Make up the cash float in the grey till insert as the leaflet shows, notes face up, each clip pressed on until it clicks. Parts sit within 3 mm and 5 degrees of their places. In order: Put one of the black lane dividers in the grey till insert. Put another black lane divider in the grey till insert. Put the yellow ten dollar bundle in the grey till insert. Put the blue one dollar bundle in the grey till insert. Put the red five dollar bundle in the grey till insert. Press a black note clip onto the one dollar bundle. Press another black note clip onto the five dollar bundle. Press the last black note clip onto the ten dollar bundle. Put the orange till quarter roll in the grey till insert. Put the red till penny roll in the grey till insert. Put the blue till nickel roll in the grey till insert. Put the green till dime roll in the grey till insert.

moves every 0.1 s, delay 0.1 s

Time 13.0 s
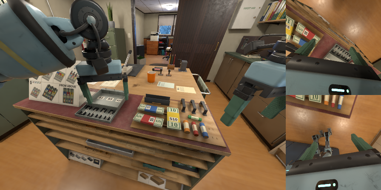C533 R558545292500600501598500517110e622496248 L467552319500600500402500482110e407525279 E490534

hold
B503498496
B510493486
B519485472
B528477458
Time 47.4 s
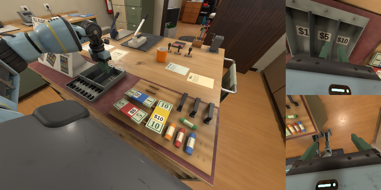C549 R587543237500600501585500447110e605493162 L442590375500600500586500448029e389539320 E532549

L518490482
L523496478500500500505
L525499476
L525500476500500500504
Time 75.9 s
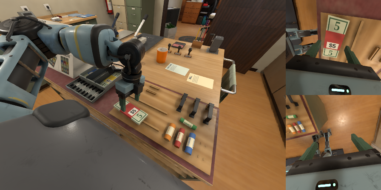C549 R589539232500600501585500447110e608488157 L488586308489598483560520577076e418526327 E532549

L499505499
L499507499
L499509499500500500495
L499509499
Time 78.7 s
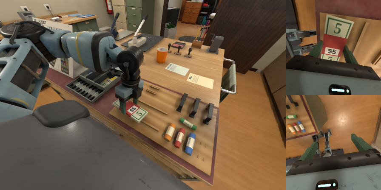C549 R589538231500600501585500447110e607489156 L487589307489598483560520577065e417527327 E532549

L488488517501512498500
L484495521501515498500
L483497523501516498500
L483499523500516498500
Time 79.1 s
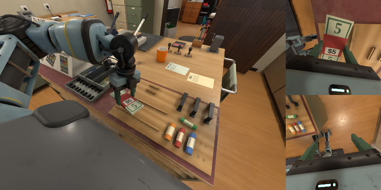C549 R587542237500600501585500447110e605493162 L479588318490598485571518568065e408531329 E532549

L483499523501516498500
L482499523501515498500
L481498524501516498500
L481498523501516498500
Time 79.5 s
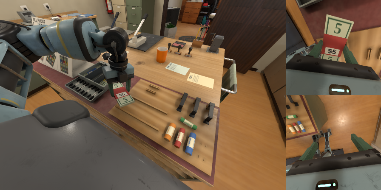C549 R587542236500600501585500447110e605493162 L472587328490599488586515549065e401534326 E532549

L482499523501516497500e486502492
L483499523501516497500
L483498523501515498500
L483499523501516498500
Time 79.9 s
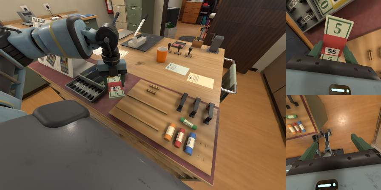C549 R587543237500600501585500447110e605493162 L464587338491599492596511527065e394536323 E532549

L483498523501516498500
L483498523501516498500
L483499523501516498500
L483499522501515498500
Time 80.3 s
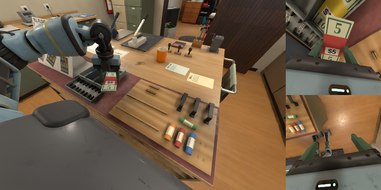C549 R587543237500600501585500447110e605494162 L456587348493600495600508504065e390538320 E532549

L482498522501516497500
L482498523501516497500
L483498523501516498500
L483498523501516498500
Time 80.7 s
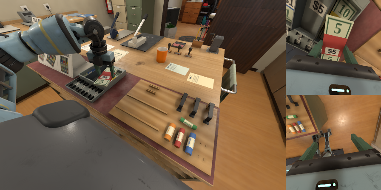C549 R587543237500600501585500447110e605494162 L448586358496600497598503480065e386539318 E532549

L483498523501516498500
L482499523501515498500
L482499522501515498500e498498497
L482502521501511498500
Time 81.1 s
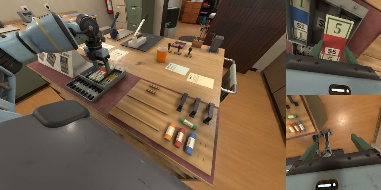C549 R587543237500600501585500447110e605494162 L441586368498600499591501458065e385540317 E532549

L484505520501506499500
L486507516
L489505512
L494503506
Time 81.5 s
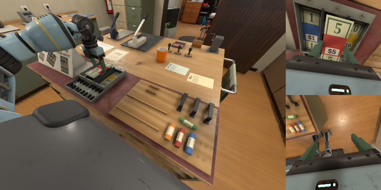C549 R587543237500600501585500447110e605494162 L434588377500600500585500448065e385540317 E532549

hold
hold
L500499500
hold
